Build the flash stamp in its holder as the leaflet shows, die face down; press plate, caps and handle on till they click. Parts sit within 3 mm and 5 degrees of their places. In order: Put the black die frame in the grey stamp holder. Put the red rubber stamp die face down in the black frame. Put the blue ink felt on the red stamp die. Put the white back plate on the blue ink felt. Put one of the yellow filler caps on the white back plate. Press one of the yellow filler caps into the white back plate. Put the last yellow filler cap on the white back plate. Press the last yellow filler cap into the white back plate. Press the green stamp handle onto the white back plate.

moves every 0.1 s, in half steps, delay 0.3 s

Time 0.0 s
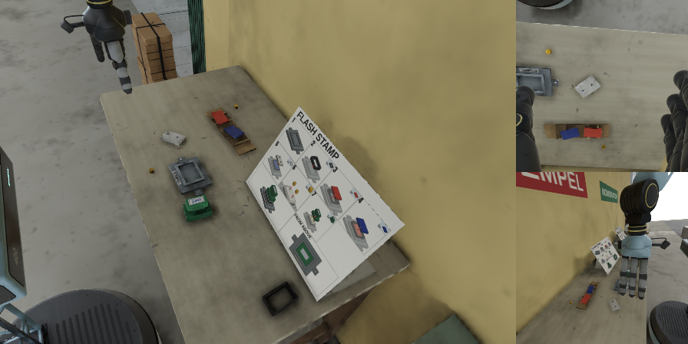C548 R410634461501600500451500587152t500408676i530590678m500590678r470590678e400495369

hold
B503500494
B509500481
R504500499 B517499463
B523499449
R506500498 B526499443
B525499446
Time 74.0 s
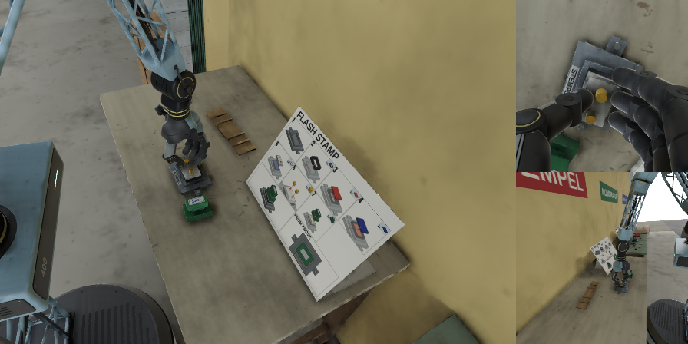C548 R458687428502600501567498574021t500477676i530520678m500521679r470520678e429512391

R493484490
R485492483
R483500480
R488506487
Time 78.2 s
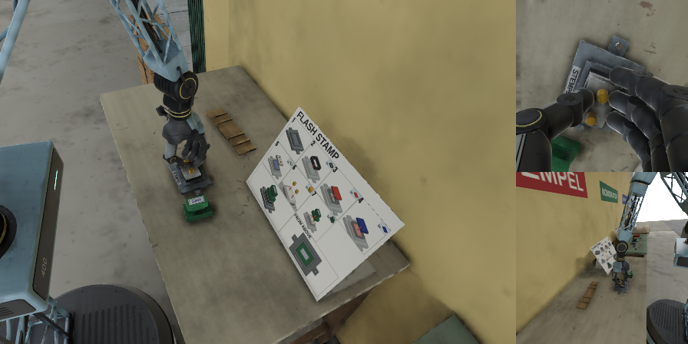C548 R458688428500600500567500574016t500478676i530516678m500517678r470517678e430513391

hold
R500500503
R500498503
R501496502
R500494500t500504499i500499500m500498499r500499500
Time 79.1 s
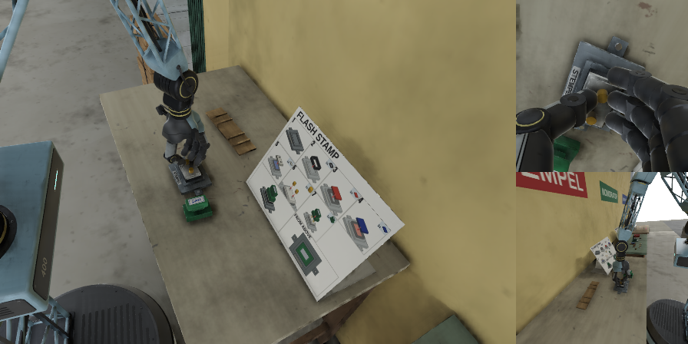C548 R458687428500600500567500574009t500483675i530514677m500516678r470515677e430512391

hold
R500502500t500501500
R501506502
Rm500499500
R500506500
Rt500502499i500499500m500498500r500499500
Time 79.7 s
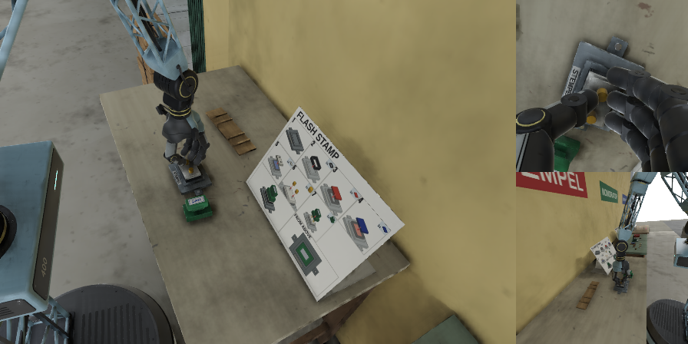C548 R458687428500600500567500574008t500484675i530514677m500516678r470515677e430512391

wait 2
Rt500501500m500499500
Rt500500501i500501500m500500499r500501500
Rt500499500m500501500
Rt500499500i500502500m500501500r500502500
Rt500498500i500502500m500501500r500502500
Ri500502500m500502500r500502500
Rt500496500i500504500m500504500r500504500
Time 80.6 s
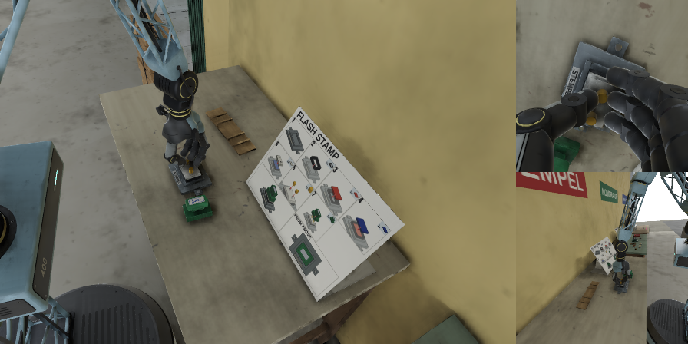C548 R458688428500600500567500574009t500484675i530513677m500517678r470515677e430513391

Rt500496500m500505500r500503500
Rt500496500m500505500
Rt500497500
R502494499t500497500
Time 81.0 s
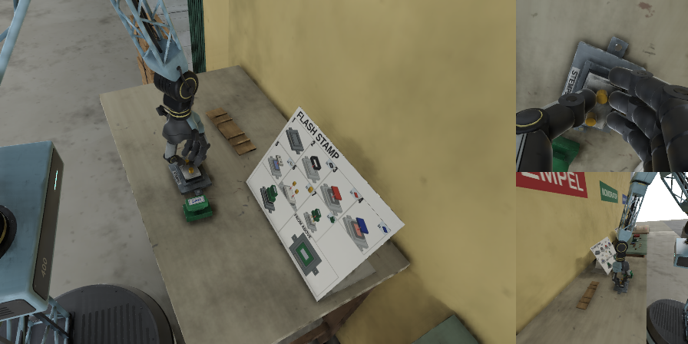C548 R458688428500600500567500574015t500481675i530517677m500519678r470518677e430513391

R502482499
R498476497t500499500i500502500m500500501r500501500
R492478493t500500501m500499501r500502501
R488486487i500502501
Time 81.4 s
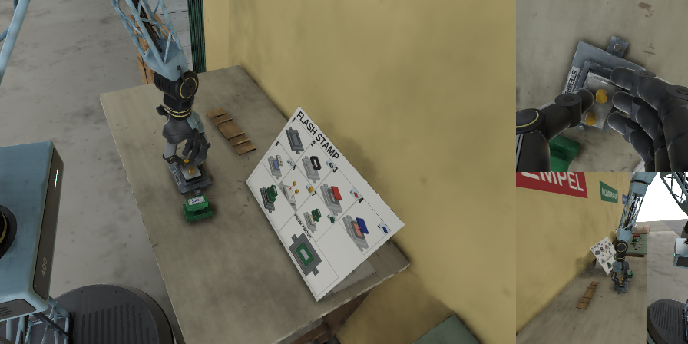C548 R458688428500600500567500574022t500477675i530518677m500523678r470519677e430513391

R484496482t500500501i500502501
R485504483
R491510492
R499510498
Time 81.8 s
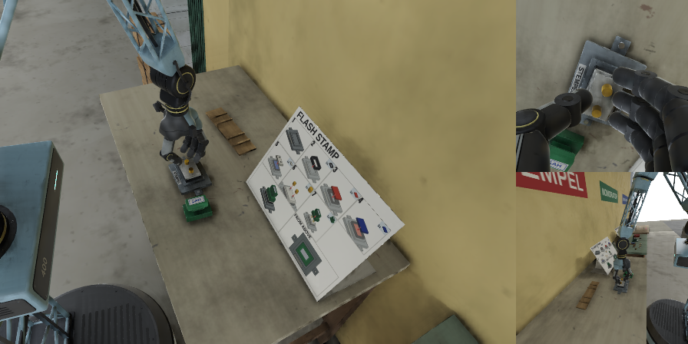C548 R456684426500600500567500574022t500477676i530521678m500522678r470521678e428509388

R500510500
R500510500
R500512500
R500514500
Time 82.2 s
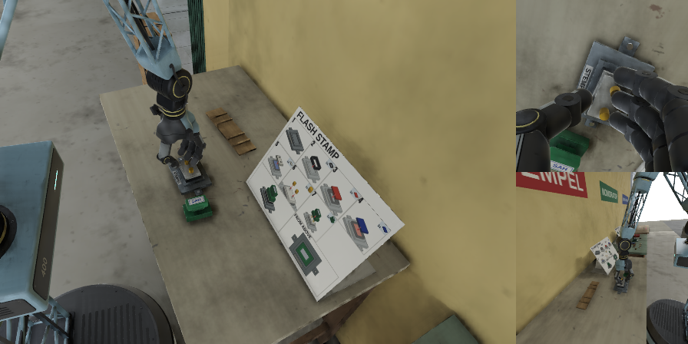C548 R455685425501600500567500574021t500477676i530521678m500521678r470521678e428510388

R499516498
R499518498m500503502
R498518497m500504503
R498518497m500505504
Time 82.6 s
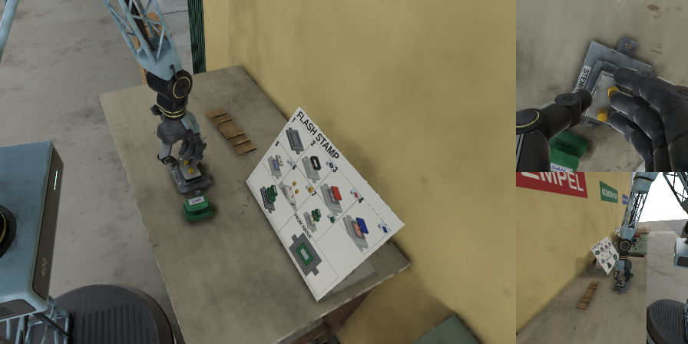C548 R455686425501600501567499574019t500477676i530521678m500519676r470521678e428510389

Rm500506505
R496512495m500507505
R495500494
R498492497m500508505
R504490505m500507504e494496502
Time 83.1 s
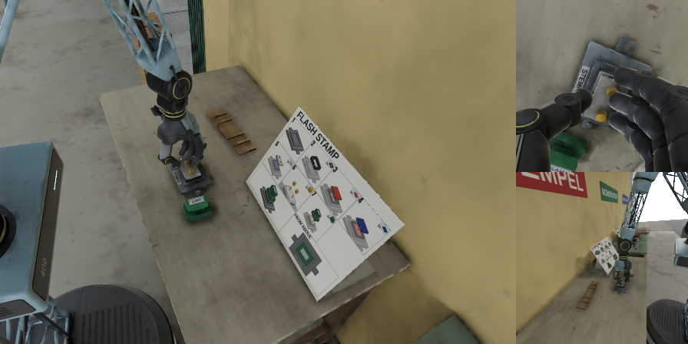C548 R455686426502600501567498574018t500477676i530521678m500518675r470521678e428510389

R512492513
R516500518m500499499
R515512514m500496498
R509520508m500496497
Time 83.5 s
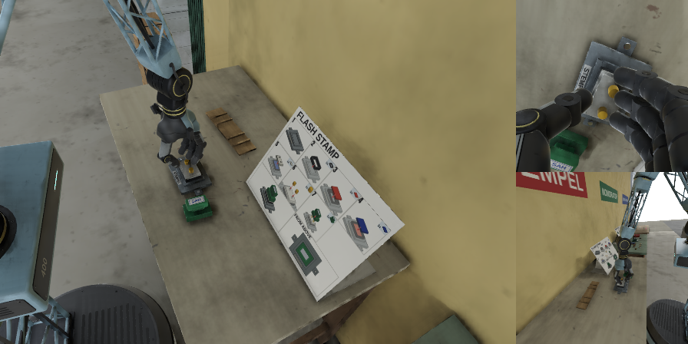C548 R456684426501600500567500574026t500477676i530521678m500526681r470521678e427509389

R502520503
R500516500
hold
R500504500
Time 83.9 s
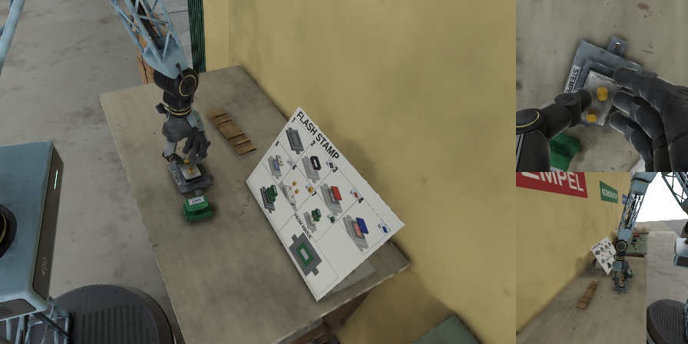C548 R458687428500600500567500574022t500477676i530521678m500522678r470521678e429512391

hold
Rm500500501
hold
Ri500496500m500498501r500497500
Ri500495500m500496500r500495500
Ri500494500m500496500
R499502498i500495500m500495500r500495500
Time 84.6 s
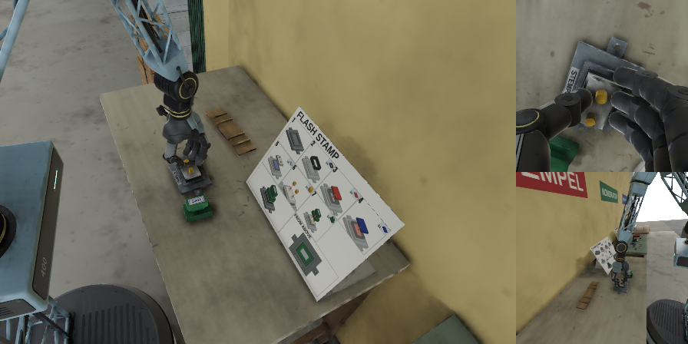C548 R458688428501600500567500574021t500476676i530521678m500521678r470521678e430513392

Ri500496500m500495500r500496500
Rm500495500
R499500498t500502500m500499500r500500499
R499498498t500505498i500498499m500499499r500499499
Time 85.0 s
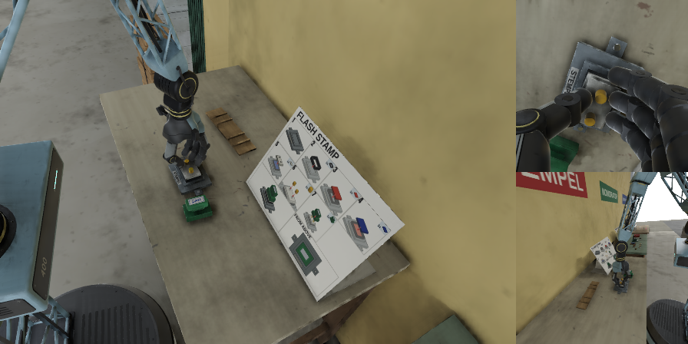C548 R458688429501600500567500574018t500476676i530514678m500517678r470514678e430513392

R499496498t500506498i500497499m500499499r500498499
R500494500i500498499
R500494500t500504499i500498499m500499500r500498500
Rm500498500
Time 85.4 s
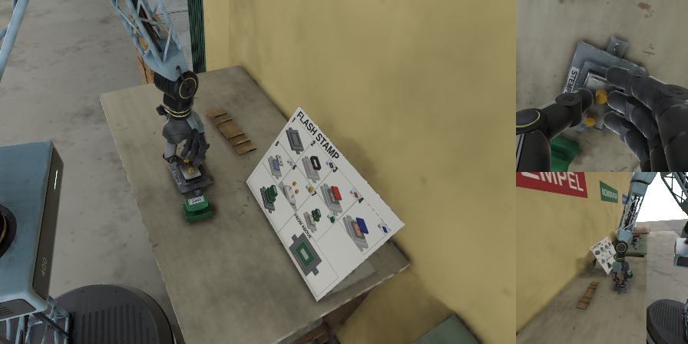C548 R458688428500600500567500574014t500478675i530512678m500516678r470513677e430513392

Rt500503499r500498499
Rt500497502i500503501m500500501r500501501
Rt500500502m500499501
R502502499t500501502
R500506500t500499500
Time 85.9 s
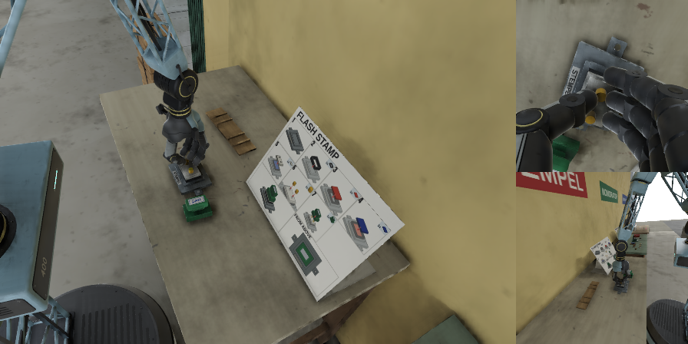C548 R458687428500600500567500574007t500483674i530510677m500514677r470511677e429512391

R500508500t500501499i500499500m500498499r500499500
R500508500t500503498i500498499r500498499
hold
Rt500505499i500497499m500496499r500497499
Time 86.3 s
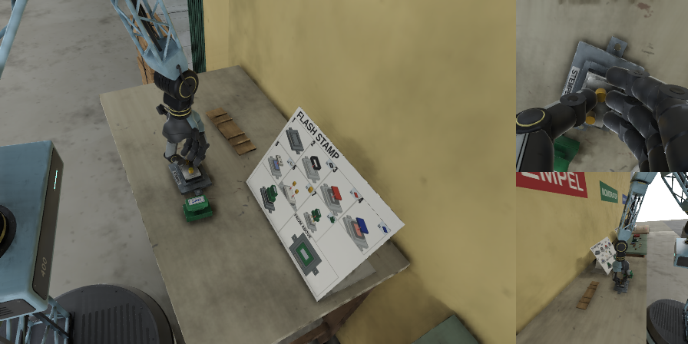C548 R458688429500600500567500574009t500482676i530513678m500514679r470513678e429512391

Rt500505499
Rm500495498
Rt500505498i500499500
Rt500503499m500497499
Rt500499500i500501500m500500501r500501500
Rm500501500
R500504500t500499500i500502500r500502500
Rt500499500i500502500m500501500r500502500
Rt500499500i500502500m500502500r500502500
Rt500494500i500506500m500506500r500506500
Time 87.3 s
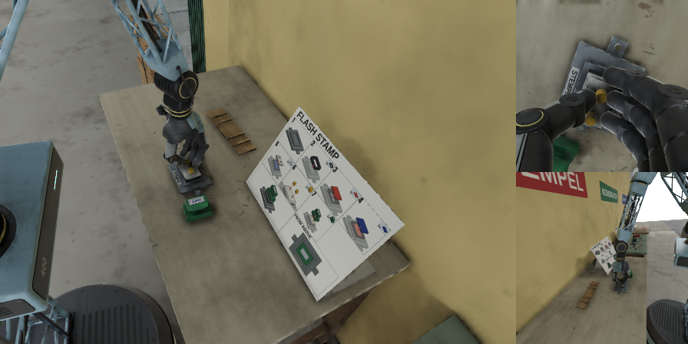C548 R458688428500600500567500574010t500482675i530510677m500515678r470510677e430513392

Rt500493501i500508501m500508501r500509501
Rt500491501i500508501m500509500r500508501
Rt500492501m500507501r500505501
R500496500t500493501
R500482500t500500501m500504501r500502500
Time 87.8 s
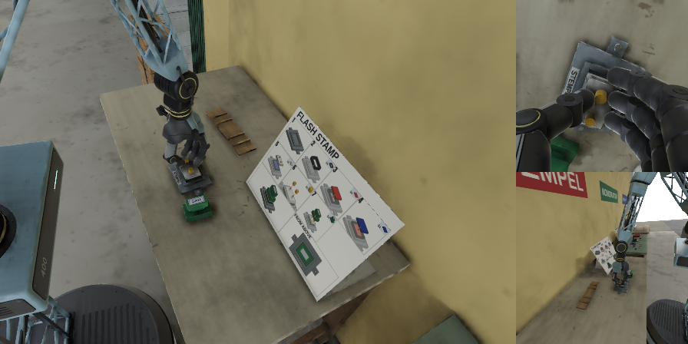C548 R458688429500600500567500574017t500479675i530516677m500518678r470516677e430513392

R498474497t500504500i500501500m500501500
R494476492t500505500m500498500r500501500
R489486488m500497500
R485496483m500497500
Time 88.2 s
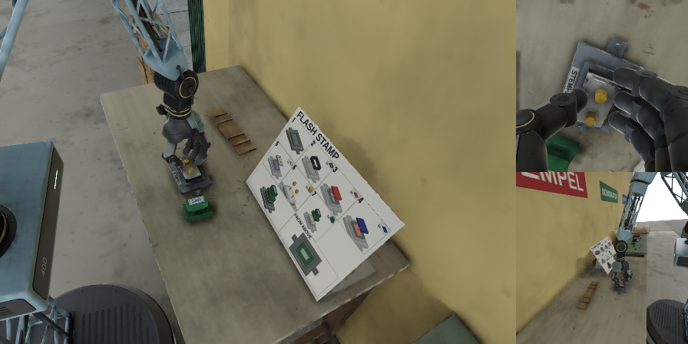C548 R458686429500600500567500574030t500472676i530521678m500525678r470521678e428511390

R485504483
R490508490
R498510497
R500512500
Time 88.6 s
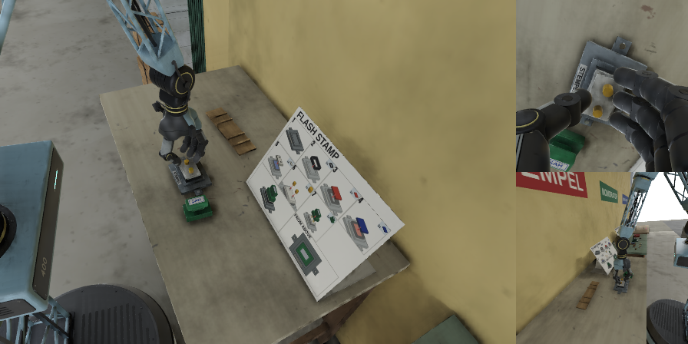C548 R456684426500600500567500574023t500476676i530521678m500523678r470521678e427509388

R503510500
R503512500
R501514502
R500516500
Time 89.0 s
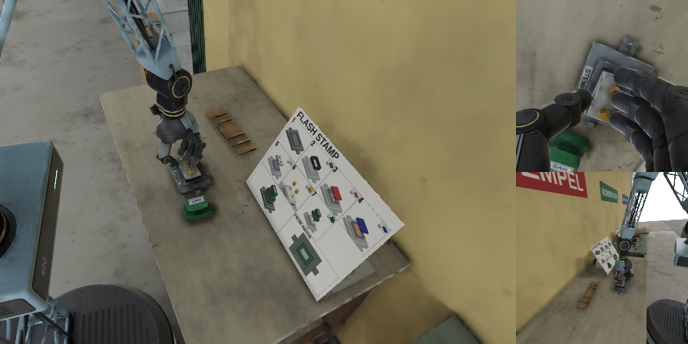C548 R455685425501600500567500574021t500476676i530521678m500521677r470521678e427510389

R499518498m500504503
R499520498m500505504
R499520496m500506505
Rm500508506
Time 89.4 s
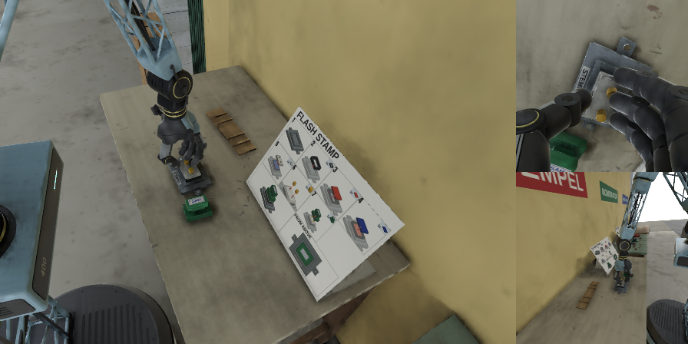C548 R455686426501600501567499574019t500476676i530521678m500518675r470521678e428510390

R495512494m500509506
R494498492m500511507
R498490494
R505488504m500510505
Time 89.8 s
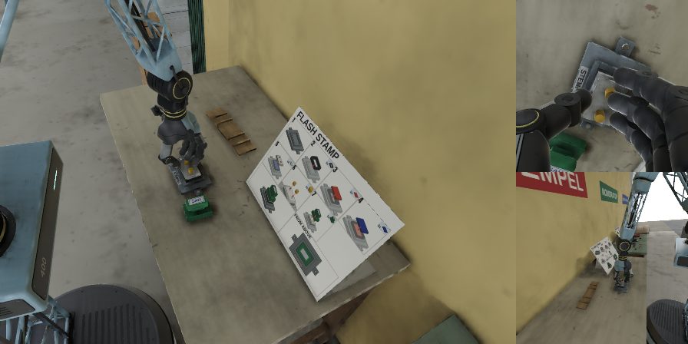C548 R455686426502600501567498574017t500476676i530521678m500517675r470521678e428510390

R514492512
R517500520m500499499
R515510517m500494496
R509520508
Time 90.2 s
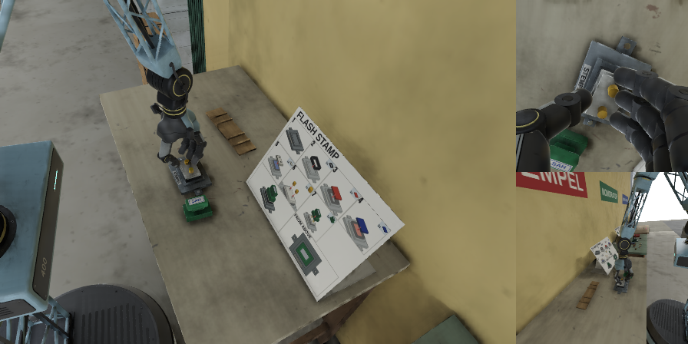C548 R456684426501600500567500574028t500476676i530521678m500528682r470521678e427509388

R501522502m500497498
R499516498
R499510498
hold
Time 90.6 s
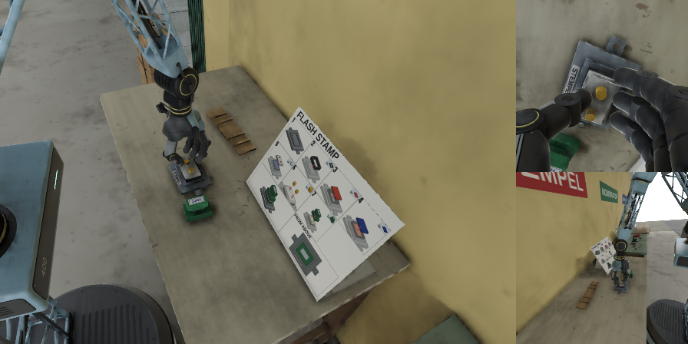C548 R458687429500600500567500574023t500476676i530521678m500522678r470521678e429512391

hold
Rt500502500i500499500m500499500r500499500
Rt500505500i500496500m500495500r500496500
Rt500501500
Ri500496500m500495500r500495500
Ri500496500m500495500r500495500
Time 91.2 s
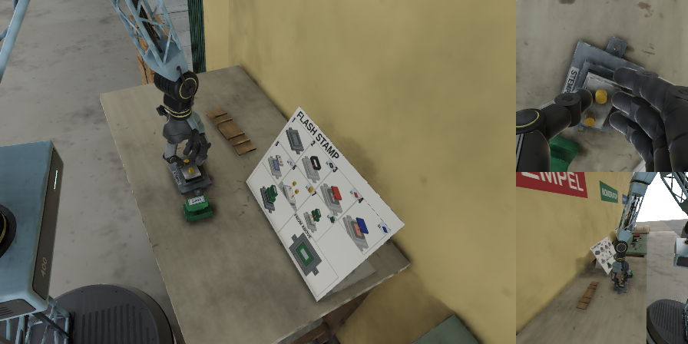C548 R458688428500600500567500574022t500477676i530521678m500522678r470521678e430513392

Ri500496500m500495500
Rt500503499i500501500m500500499r500501500
R499500498t500506498i500501499m500500499r500500499
R499496498m500499499
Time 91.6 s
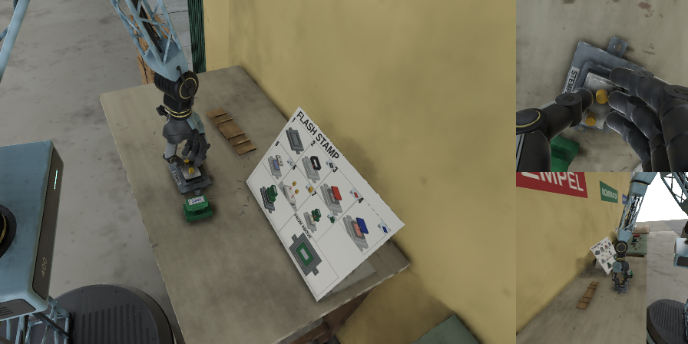C548 R458688428500600500567500574017t500477676i530516678m500517678r470516678e430513392

R500494500
R500492500i500499500
Rt500503499r500499500
R500498500t500503499i500498500m500498500
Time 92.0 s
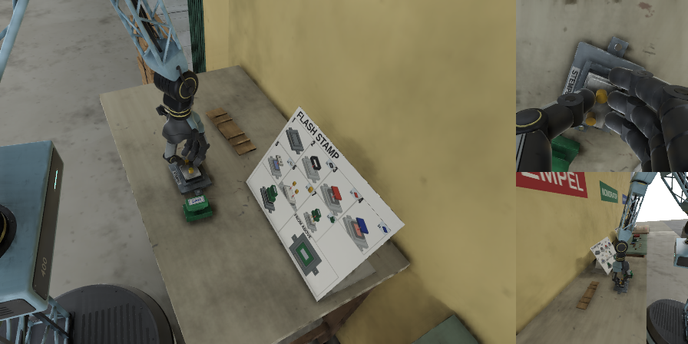C548 R458688428500600500567500574012t500481675i530516677m500516677r470515677e430513392

Rt500504499i500498500r500498500
Rt500499502i500500501m500499501r500500501
Rt500500502i500499501m500499501r500499501
R502504499t500497501i500502500m500501500r500501500
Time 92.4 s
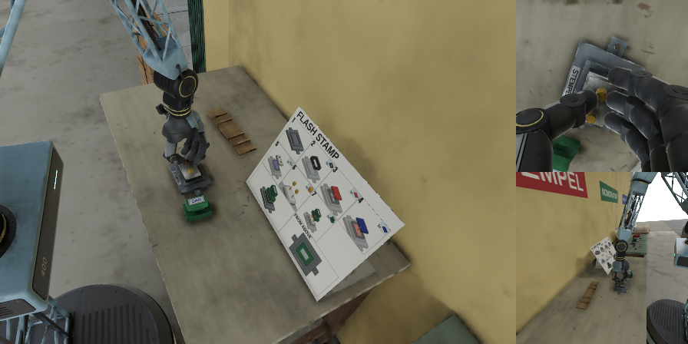C548 R458687428500600500567500574006t500485674i530514677m500514677r470513677e429512391

R502508499t500501499i500500499m500499499r500500499
R500508500t500502499
R500506500t500503499i500498500r500498500
hold
Rm500498500r500499500
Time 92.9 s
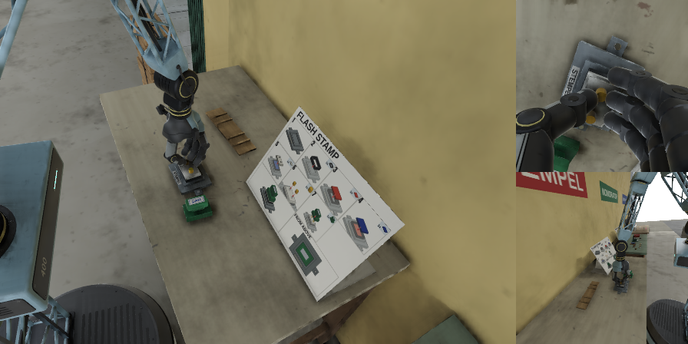C548 R458688428500600500567500574008t500483675i530515677m500514678r470514677e430512391

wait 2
Rt500501500m500499500
Rt500499500m500500499
Ri500501500r500501500
Rt500499500i500502500m500501500
Rt500499500m500501500r500502500
Rt500498500i500502500m500502500r500502500
R500502500t500496500i500504500m500505500r500504500
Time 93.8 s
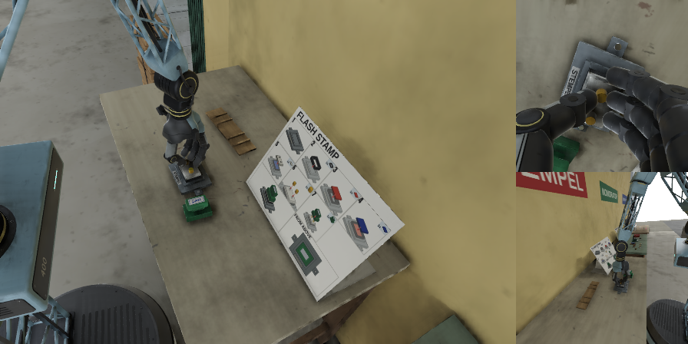C548 R458688428500600500567500574009t500483675i530513677m500515677r470512677e430513392

Rt500495500
Rt500496500m500502500
hold
R500488500
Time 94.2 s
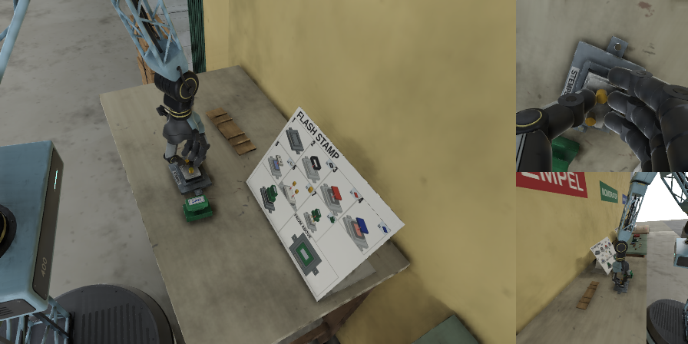C548 R458688428500600500567500574013t500481675i530516677m500517677r470515677e430513392

R500468497
R503456490500514500500t500500501i500502501m500501501r500503501
R506460478500538500500r500504501
R509472468500558500500t500500501i500503501
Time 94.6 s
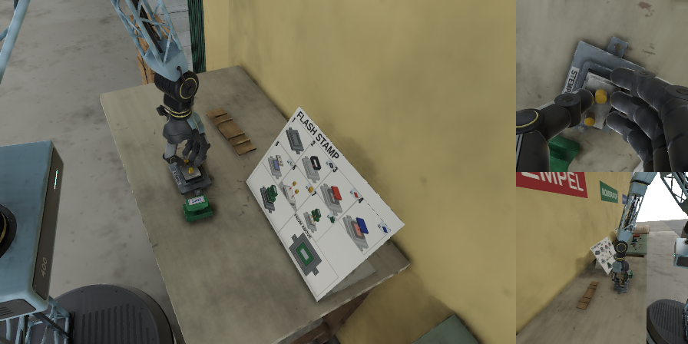C548 R458687428500600500567500574019t500477675i530518677m500520677r470517677e429511390

R512482459500566500500
R512488452498568501500
R514490452498568501500r500501500
R516492451500566500500
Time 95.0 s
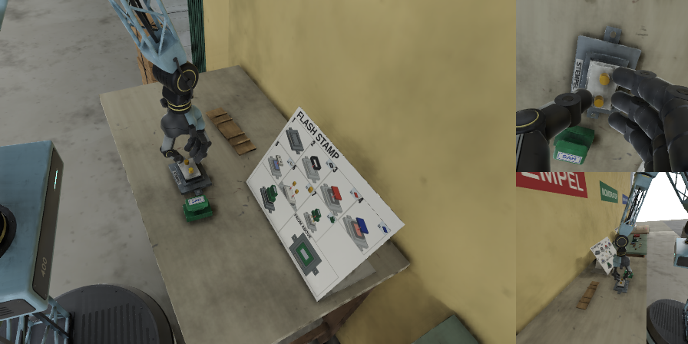C548 R459680424500600500586500551021t500477675i530520678m500521678r470520678e424506386

R516494451500566500500
R515496449500566500500m500501500
R514496452499568498500
R514496452499568498500
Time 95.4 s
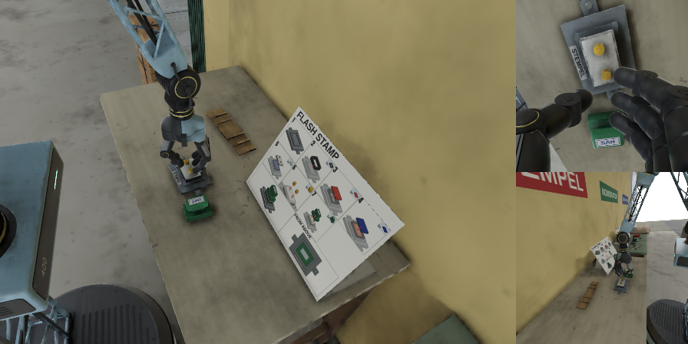C548 R462678415500600500599500511021t500477676i530521678m500521678r470521678e423504384

R514498452500566500500
R517502453500566500500
R518502450498566501500
R516504454498562501500
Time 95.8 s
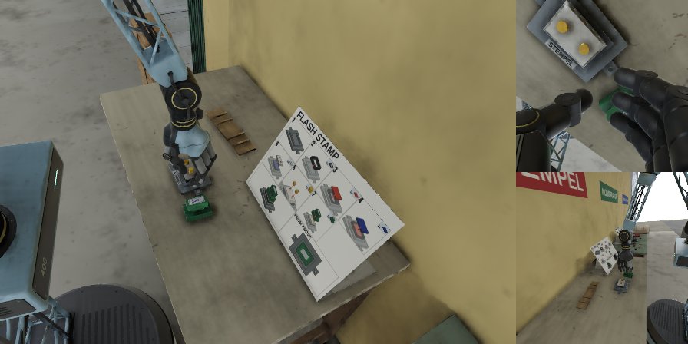C548 R465677405500600500593500463022t500477676i530521678m500522678r470521678e421503382

R514504458500558500500
R511508464499550498500e503508510
R508512474499540498500e503510515
R505516486500528500500e508512514
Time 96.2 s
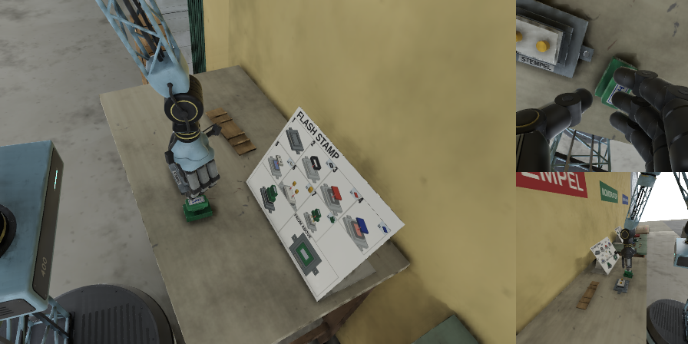C548 R469677395499600500566501425022t500477676i530521678m500522678r470521678e422503382

R504518492500518500500e511512512
R500514497500510500500e509510508
Re504504505
hold
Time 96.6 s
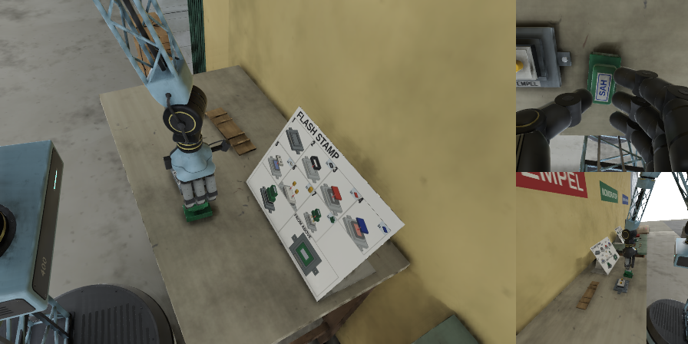C548 R471680389499600500539501408022t500477676i530521678m500522678r470521678e425505384

hold
R500514500t500496500i500504500m500503500r500504500
R500528500t500493500i500507500m500507500r500507500
R502542499t500490500i500510500m500510500r500510500
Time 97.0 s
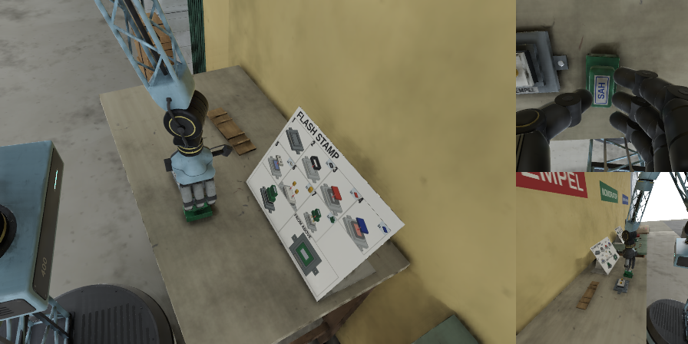C548 R471681389500600500537500407022t500477676i530521678m500522678r470521678e425506385

R502548499t500488500i500511500m500511500r500511500
R500550500t500487500i500511500m500511500r500511500
R500544500t500489500i500510500m500509500r500509500
R500534500t500493500i500506500r500506500
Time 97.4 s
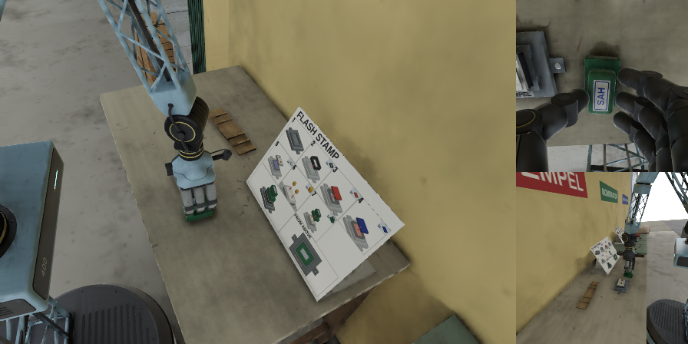C548 R471686389499600500537500407034t500471676i530528678m500528678r470528678e430509386

R500522500t500497500
R499512498
hold
hold
